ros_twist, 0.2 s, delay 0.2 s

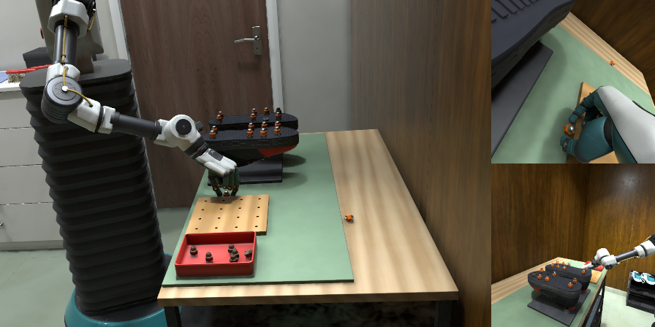R 324 -533 827, 0 0 -100, 88 -48 0, 12, tips 15 28 124, 16 66 125, 6 44 74, -10 41 65, -21 39 59. Base. Camera 72 -1786 1439, 23 90 -38, 96 -28 -9

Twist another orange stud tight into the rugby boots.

twist: {linear: {x: 0.000, y: 0.000, z: 0.000}, angular: {x: 0.00, y: 0.00, z: 0.00}}
gripper: {position: 0.006}
thumb: {thumb_x: -0.001, thumb_y: 0.020, thumb_z: 0.000}
index: {index_x: 0.001, index_y: -0.024, index_z: 0.000}
middle: {middle_x: 0.000, middle_y: 0.000, middle_z: 0.000}
ring: {ring_x: 0.000, ring_y: 0.000, ring_z: 0.000}
little: {little_x: 0.000, little_y: 0.000, little_z: 0.000}
cmd_vel: {linear: {x: 0.000, y: 0.000}, angular: {z: 0.00}}
